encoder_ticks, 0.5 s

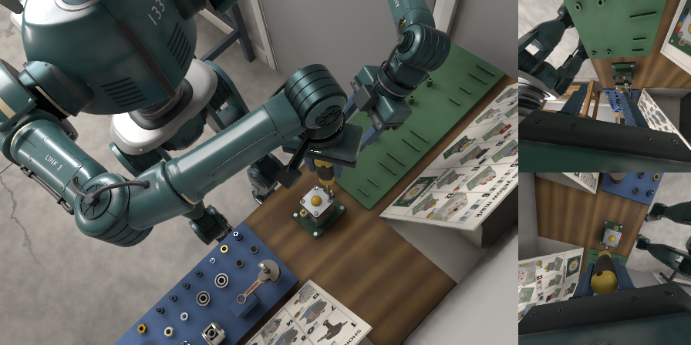R joints 97 -4 -82 68 -87 100 -45, 460 91 239, 0 0 -100, -89 -46 0, 33. L joints 65 58 -62 100 -68 88 108, 417 198 160, -22 -54 -81, 93 -38 0, 60. Torso joints 480. Base. Camera 692 -94 888, -42 14 -89, 66 72 -20
3150,1998,1119,2821,1063,3183,1541,33,2788,2703,1342,3190,1279,3044,3280,60,480,0,0,2048

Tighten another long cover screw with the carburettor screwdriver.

3145,1998,1115,2821,1062,3179,1557,0,2788,2702,1342,3189,1279,3044,3279,60,480,0,0,2048
